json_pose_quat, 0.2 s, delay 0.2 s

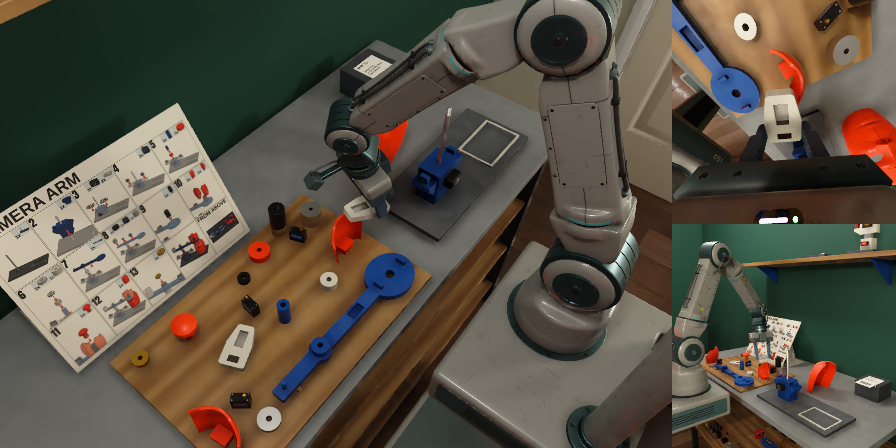R 433 26 144, -7 -26 -96, 93 -37 3, 47. Base. Camera 50 613 946, 39 -49 -78, -78 -63 0
{"arm": {"position": [0.433, 0.026, 0.144], "rotation": [0.088, 0.821, 0.555, -0.105], "gripper": 0.047}, "base": [0.000, 0.000, 0.000]}

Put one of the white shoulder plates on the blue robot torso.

{"arm": {"position": [0.418, -0.075, 0.148], "rotation": [0.119, 0.725, 0.667, -0.121], "gripper": 0.038}}
